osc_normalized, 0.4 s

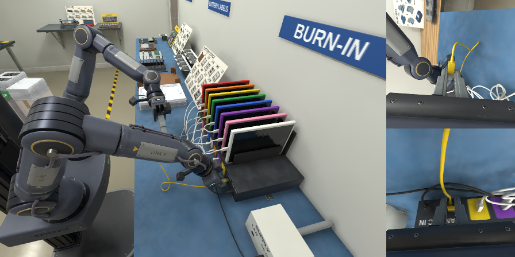R 635 -240 32, 57 -1 -82, 0 100 0, 13. L 454 -93 184, 7 -86 -50, -4 50 -87, 11. Base. Camera 432 -585 607, 20 74 -64, 97 -24 1

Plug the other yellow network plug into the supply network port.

[0.036, -0.002, 0.002, 0.000, 0.000, 0.000, 0.85, 0.000, 0.000, 0.000, 0.000, 0.000, 0.000, 0.86, 0.000, 0.000, 0.000]
